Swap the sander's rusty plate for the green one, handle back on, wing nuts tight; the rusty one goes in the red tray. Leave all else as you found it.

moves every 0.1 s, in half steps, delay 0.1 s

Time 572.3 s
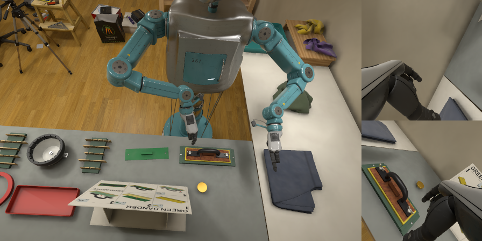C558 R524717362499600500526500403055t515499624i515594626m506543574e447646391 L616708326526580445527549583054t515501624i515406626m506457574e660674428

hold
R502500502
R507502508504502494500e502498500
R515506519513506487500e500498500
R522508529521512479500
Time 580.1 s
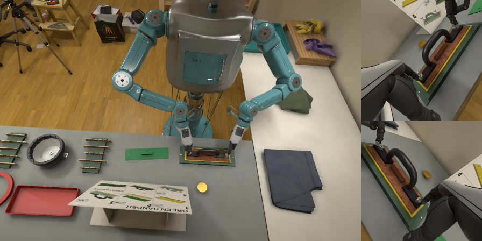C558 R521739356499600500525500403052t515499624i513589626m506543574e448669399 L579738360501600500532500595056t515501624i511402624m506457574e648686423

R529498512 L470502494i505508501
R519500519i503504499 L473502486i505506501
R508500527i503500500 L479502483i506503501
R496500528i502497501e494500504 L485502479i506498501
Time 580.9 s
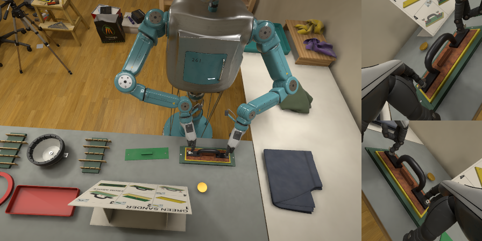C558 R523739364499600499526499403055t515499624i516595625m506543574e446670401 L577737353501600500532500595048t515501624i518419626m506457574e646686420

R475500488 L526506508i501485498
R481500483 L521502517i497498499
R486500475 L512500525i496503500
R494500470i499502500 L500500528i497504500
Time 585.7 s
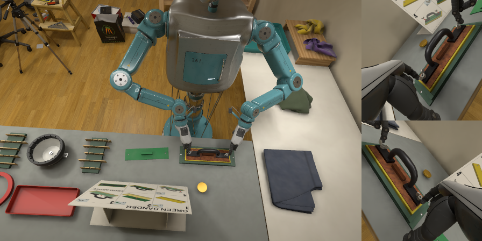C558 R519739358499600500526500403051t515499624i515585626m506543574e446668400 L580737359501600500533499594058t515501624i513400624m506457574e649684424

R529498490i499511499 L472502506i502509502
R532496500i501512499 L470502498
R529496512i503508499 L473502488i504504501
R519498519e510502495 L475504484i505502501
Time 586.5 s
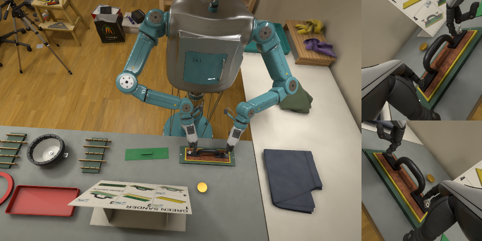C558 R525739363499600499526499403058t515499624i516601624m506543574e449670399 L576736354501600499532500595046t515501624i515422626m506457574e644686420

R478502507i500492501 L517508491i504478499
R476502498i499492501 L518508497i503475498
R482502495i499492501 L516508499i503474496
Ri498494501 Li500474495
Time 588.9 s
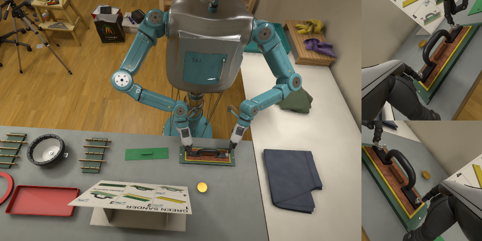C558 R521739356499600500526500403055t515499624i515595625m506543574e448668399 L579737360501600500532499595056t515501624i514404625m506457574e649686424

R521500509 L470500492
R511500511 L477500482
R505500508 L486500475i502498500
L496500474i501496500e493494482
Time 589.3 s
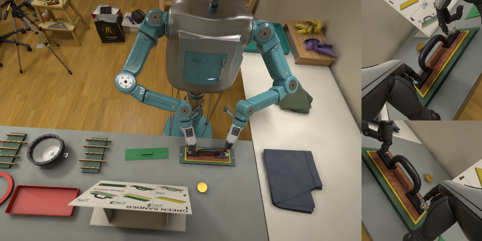C558 R525738358499600499526500403055t515499624i515595626m506543574e450669398 L574737358501600500533499594052t515501624i516411626m506457574e644688421

L504498474i501494500
L513500481i499497500
L521498487
L522498495
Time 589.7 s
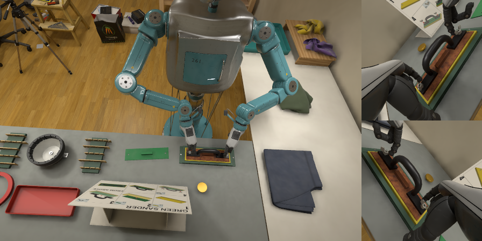C558 R525739358499600499526500403055t515499624i515595626m506543574e450669398 L576737353501600500533499594055t515501624i516406626m506457574e645686419

L518500501
L510502503
hold
hold
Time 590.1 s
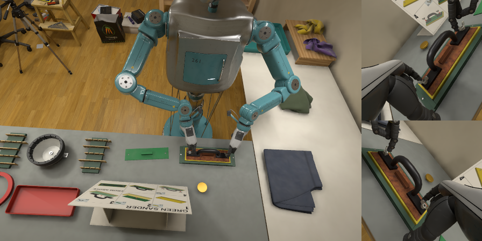C558 R525739358499600499526500403055t515499624i515595626m506543574e450669398 L579737354501600500533499594055t515501624i515406626m506457574e647685420

R500500498 L500500498
R503502484 L495500486
R508502472t501504500i501498500 L490500473t501496500i500501499
R506502472t501506499i501496500 L490502475t501494499i500503500
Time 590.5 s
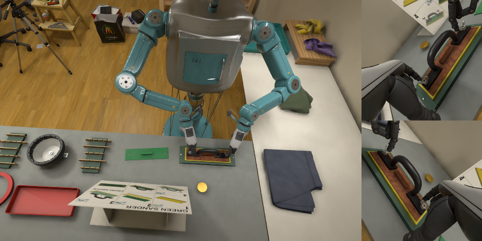C558 R526739355499600500526500403054t515500624i515594626m506543574e451669397 L578737351501600500533499594054t515500624i515406626m506457574e645685418

R499502480t500507496i500494496 L491502483t501493496i500505497
R497500486t500509490i500490488 L491502487t500491490i500510489
R497500486t501511484i501488483 L491502487t500489484i500513482
R499502484t501510486i501490486 L493502490t501490487i501510486
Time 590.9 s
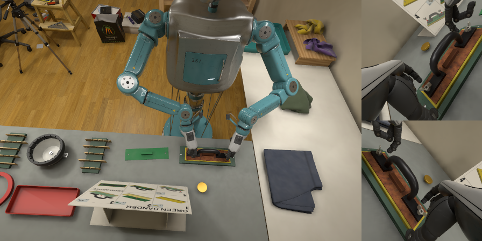C558 R525739351499600500526500403035t516512615i516581614m506543574e452669397 L576737347501600500533499594035t516488615i515419615m506457574e642686416

R497502484t501510492i501490494 L493502490t501489492i501510493
R497500484t501510497i501490498 L493500490t501490497i502510499
R497500486i500498500 L493500490t501494499i501505500
Rt500506498i501495498m500500499 Lt501494500i501505500
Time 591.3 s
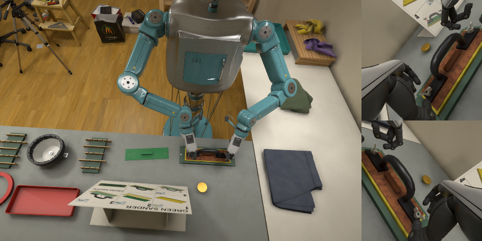C558 R525739348499600500526500403019t517523607i517570608m506543574e453668396 L574738345501600500533499594019t517477607i517430608m506457574e640686414

R498500498t499496500i500498500m500501500 L498500498t499502499i500503498
R500500500t500498500i501495500m500501500 Lt500494497i502511495m500500497
Rt500501501m500500501 Lt500500499i500502500m500499500
Lt501498501m500500501
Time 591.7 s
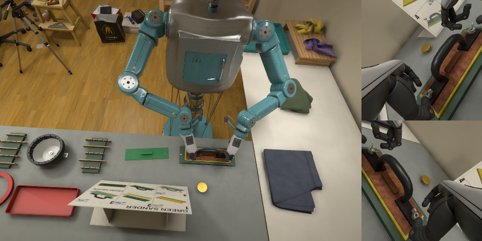C558 R525739348499600499526500403017t517523606i517567607m506544574e453668396 L574738345501600500533499594011t517473605i518437605m506457573e640686414

Rt501504500 Lt500500501i500500501m500500501
R500502500500506500500t500502499i500497499m500500499 L500502500500506500500t500494499i501507498m500500497
R500504500500520500500t501501500i500499501e514504497 L498506500500518500500t500499500i500501501m500500501
R500506500500530500500i500499500 L500508500500528500500t500499500i499500501m500500501
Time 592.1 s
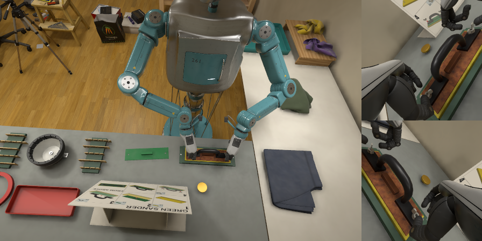C558 R525740348500600500522500402012t517527606i518564607m506544574e454669396 L574738345501600500536499593007t517470606i518439606m506456572e641686414

R500508500500534500500t500505499i500496499m500500499 L502508500500530502500t500500501i499497502
R498510502500532500500t500502500i500499500m500500501 L500510500500526502500
R498510502500524500500t500504499i501496499m500500499 L500512500500518500500i500499500
R498514502500514502500t500500501i500501501m500500501 L500512500500510500500
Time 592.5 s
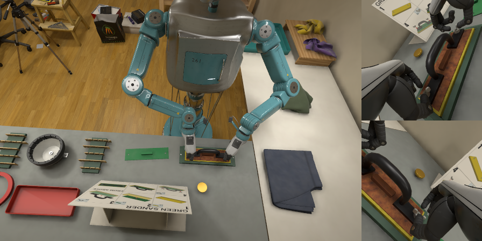C558 R525741348500600500499500400008t518530606i518563607m506543574e458672396 L573740345501600500554499584008t517470607i518437608m506457574e642683413

R500516500500506502500 L500514500
R500512500500500500500t500503501i500496501 L500512500t500495500i500505500
R500506500500494500500t500505500 L500506500500496500500
R498502500500492500500t500503500i500495500 L500500500500492500500i500505500
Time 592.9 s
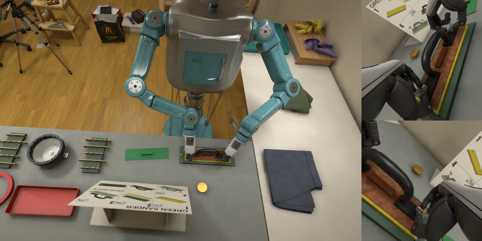C558 R525744348499600500495500400005t518532607i518561608m506543574e459674397 L574743345501600500556500583005t517468607i518439608m506457574e642684413

R500502500500492500500t500499499i501495499 L498500500500490500500t500502500i500503500
R500502498500490500500t500501499i500498499 L498502500500490500500t501499498i501503498m500500499
R500502498500490500500t500506497i501495497m500500498 L500502500500490500500t501494496i501507496m500500497
R500500500500490500500t501511495i501492495m500500497 L500500500500490500500t501490495i502509495
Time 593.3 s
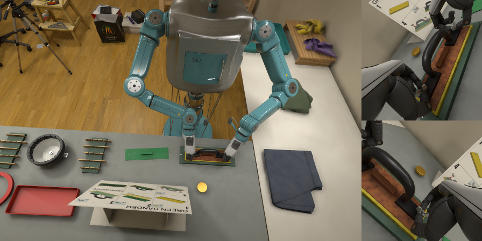C558 R525744348499600500502500400004t518532607i518557608m506543574e458673397 L573743345500600500550500587003t518467606i518442608m506457573e641685414

R500500500500490500500t501511495i502491495m500500497 L500500500500490500500m500500497
R498500498500486500500t501512494i502490494m500500497 L500500500500486500500t501490496i502510495m500500497
R498500498500476500500t501509496i502492496m500500497e482484497 L500500500500474498500t500493497i501508496m500500497
R498500498500466500500t501507497i501494497m500500497e478478497 L500500500500466498500t500496499i500505498m500500497
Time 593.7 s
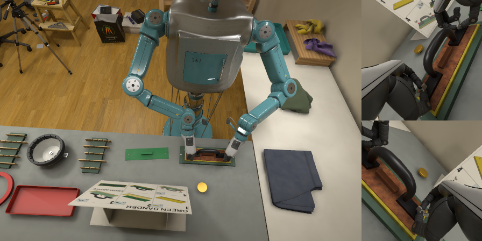C558 R525744348499600500515500401002t518533607i519557608m506544569e456671397 L574743345501600500538499592001t518466606i518442608m506456569e640687415

R498498498500462498500t501508496i502493496m500500497e478478497 L500498500500462500500t500496498i501506497m500500497
R500496498500466498500t501509495i501492495m500500497 L502496500500466500500i501505497m500500497
R500492498500474500500t500510495i501490495m500500497 L500492500500474500500t500495498i501506497m500500497
R500490496500482500500t501511494i501489494m500500497 L500492500498484500500t500496498i501505497m500500497
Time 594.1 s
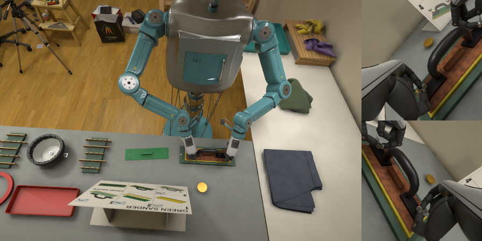C558 R525744348499600499537500407002t518533607i519557608m506544566e452667396 L574742345500600501517499599001t518466606i518442608m506456566e636691416

Rt501510495i502491495 L500496500498492500500m500499498
Rt501506497i502494497m500501498
Rt501505497i501495497 Lm500499499
Rm500501499
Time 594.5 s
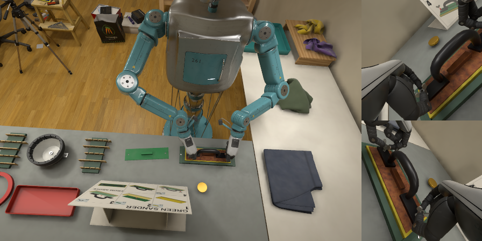C558 R525743347499600499542500409002t518533607i519557608m506544563e452666396 L574741345500600500511500599002t518466606i518442608m506456563e635692417

R493494508500502500500 L506494502500506500500
R479482519500510500500t500505498 L522482507502516500500e534476500
R462478532500518500500 L537476514500524500500e556464508
R449488545500522500500 L549486521500530500500
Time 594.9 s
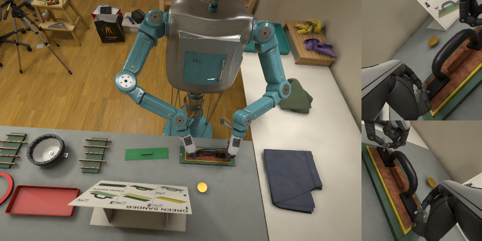C558 R522740350500600499537499407003t518533607i518557608m506545563e447666398 L577739346501600500519500598002t518466606i518442608m506455563e642688418

R443498550500524500500t500506497i501493497 L552496525502534500500
R443504548502526500500t501507497i502492496 L554500526502536500500t500495498i501506496
R451518541502524500500t501508496i502491495e468510528 L553504523500534500500t500494498i501507496
R466538532500516500500t501509495 L547512519500532500500t501493497i502508495
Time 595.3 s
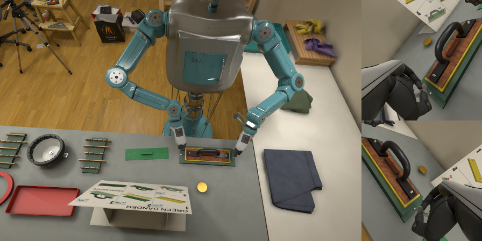C558 R510740360500600500520500402003t518533607i519557608m506545563e437668405 L588738351501600500543500590002t518466606i518442608m506455563e654678423

R479552521t501506497i501493496 L537532514500526500500t500496499i501505497
R491556509500502502500t501505498i501495497 L524564508t500497499
R500546504 L512572505
R502528500i500495497 L502550502t500495498i501506497
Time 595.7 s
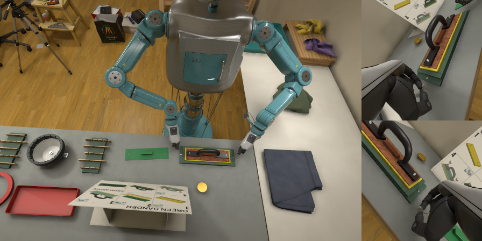C558 R506751364499600499515500401003t518533607i519557608m506545563e438674408 L595749354501600500555500583002t518466606i518442608m506455563e656678426

R500512500t500503499i500497499 L500522500500500500500t500497499i501503498
R500502502t500501500i500499500 Lt500499500i500501500
R500498502t500499500i501501500 L500498498t500501500i500499500
Rt500498500i500502500 Lt500502500i500498500
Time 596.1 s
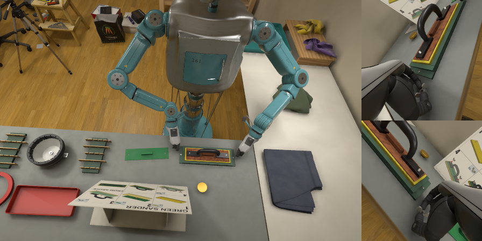C558 R506753364499600499515499401003t518533607i519558609m506545563e438674408 L595751354501600500555500583003t518466606i518442608m506455563e655679426

R500496498t500497500i500502500 L500496498t500503500i500497500
R500494498t500497501i500503500 L500492500t500503501i500497500
R500478498t500495500i499507499m500499504 L500472500t500504500i499494500m500501504
R502446498t500498499m500498507e489468489 L502432500m500502507
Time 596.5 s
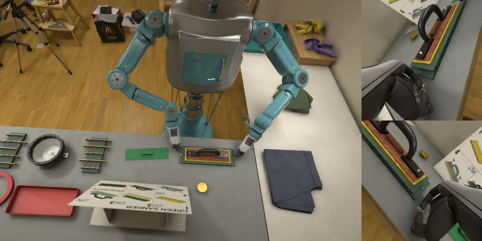C558 R506752364499600499515500401008t518530608i519561608m506545563e438673408 L595750354501600500555500583008t518470607i518438608m506455563e656678425

R502430494500506500500m500498507 L492406499500498500500i499497500m500502508
R503438492502516500500t499497499i499505500m500500506 L470406498502494500500m500500506
R503452492502524500500i499504500m500501505 L444426492502486500500t499505500i500495500m500499505
R503462490500524500500 L423452487500472500500
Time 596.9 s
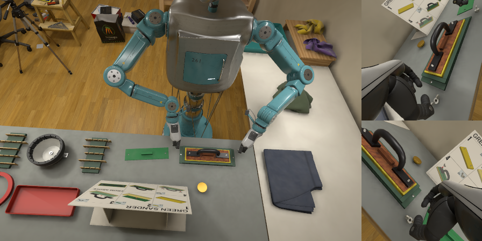C558 R507739363499600500507500400014t517526606i518568608m506543571e437668406 L591732354501600500552499585011t518472606i517434608m506457572e657675422

R503474492500518500500 L405476482500464500500i500496500e425550449
R502488496m500500501 L393492481500462500500e403556444
L387500481500462500500t499504500i499496499e385556446
L385502481500462500500e375548452
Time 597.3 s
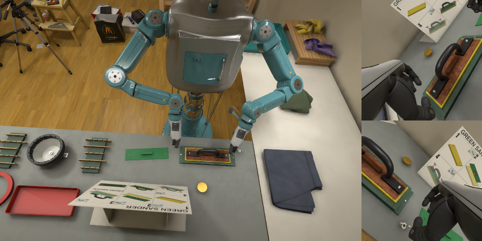C558 R507734362499600500496500400017t517525606i517570608m506544574e439668404 L568727349500600501525499597020t517478606i517429608m506456574e637686411

L397500483498466500500i499497500e380532460
R500500500 L419498487498472498500
L446500493500482500500
L476500496500492500500
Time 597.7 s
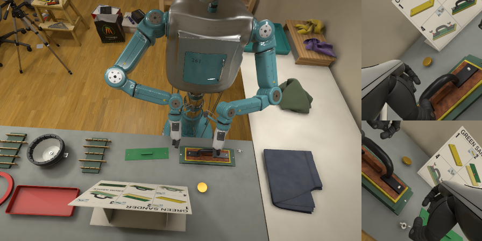C558 R507734362499600500497500400017t517525606i517570608m506544574e439668404 L551727346501600501506499600024t516480606i516426608m506456574e616691405

hold
hold
L500500500
hold
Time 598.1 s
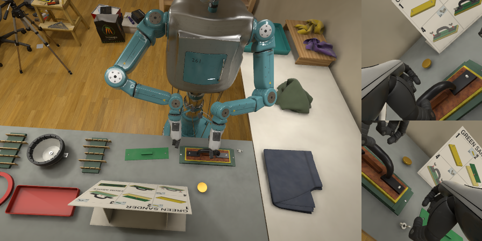C558 R507734362499600500497500400017t517525606i517570608m506544574e439668404 L549727346501600501504499600024t516480606i516426608m506456574e615691404

hold
L500502498
hold
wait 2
L500522500i500501500
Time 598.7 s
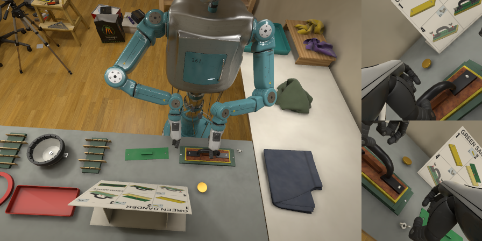C558 R507734362499600500497500400017t517525606i517570608m506544574e439668404 L549727346501600501504499600024t516480606i516426608m506456574e615691404

L502540498t501496499i501505498m500500499
L502538498t500498500i500502500m500500501
L502522500t500496500i500504499m500500499
L500510502t500491498i501509497m500500497
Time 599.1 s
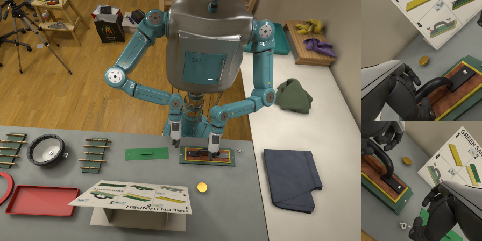C558 R507734362499600500497500400017t517525606i517570608m506544574e439668404 L550734345501600501504499600020t516478606i517429607m506456574e615693406

L500504500t500500501i500501500m500500501
L500502500t500502501i499497502m500500502
Lt500505501i500500502
Li500504501
